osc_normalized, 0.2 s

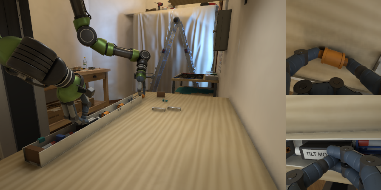R 415 -110 49, 0 30 -96, 0 -96 -30, 0, tips 0 0 142, 12 -1 144, -12 -1 144. L 402 406 21, 0 0 -100, 21 -98 0, 11, tips 0 25 145, 12 -27 149, -12 22 98. Base. Camera 781 -494 246, -37 90 -22, 93 38 0

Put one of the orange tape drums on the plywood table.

[0.000, 0.000, 0.000, 0.000, 0.000, 0.000, 1.00, 0.000, 0.000, 0.000, 0.000, 0.000, 0.000, 0.000, 0.000, 0.000, 0.000, 0.000, 0.000, 0.000, 0.000, 0.000, 0.65, 0.000, 0.040, 0.003, 0.000, -0.041, 0.005, 0.000, 0.000, 0.000, 0.000, 0.000, 0.000]
